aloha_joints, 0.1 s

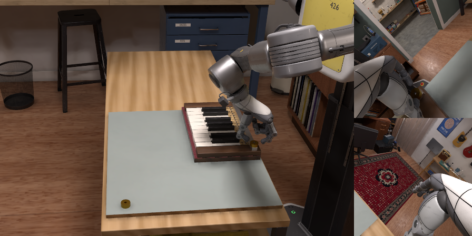R joints 92 70 -31 81 -103 110 -153, 596 -319 593, 0 0 -100, 100 0 0, 104, tips 9 -10 133, 25 112 135, 7 113 135, -11 113 131. L joints 89 36 -100 124 115 -78 -116, 382 99 67, 0 0 -100, 87 -50 0, 18, tips 16 -26 122, 17 -75 123, 7 -47 80, -11 -43 71. Torso joints 786. Camera 1038 1061 810, -33 -79 -51, -93 37 3
[1.558, 0.630, -1.749, 2.157, 2.012, -1.356, -2.016, 0.18, 0.016, -0.026, 0.122, 0.017, -0.075, 0.123, 0.007, -0.047, 0.080, -0.011, -0.043, 0.071, 1.607, 1.227, -0.537, 1.413, -1.797, 1.914, -2.673, 1.00, 0.009, -0.010, 0.133, 0.025, 0.112, 0.135, 0.007, 0.113, 0.135, -0.011, 0.113, 0.131, 0.786]

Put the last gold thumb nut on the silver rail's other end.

[1.578, 0.646, -1.728, 2.175, 2.039, -1.368, -2.012, 0.18, 0.016, -0.027, 0.121, 0.017, -0.074, 0.123, 0.007, -0.047, 0.079, -0.010, -0.043, 0.071, 1.606, 1.228, -0.536, 1.415, -1.796, 1.913, -2.672, 1.00, 0.009, -0.010, 0.133, 0.025, 0.112, 0.135, 0.007, 0.113, 0.135, -0.011, 0.113, 0.131, 0.786]
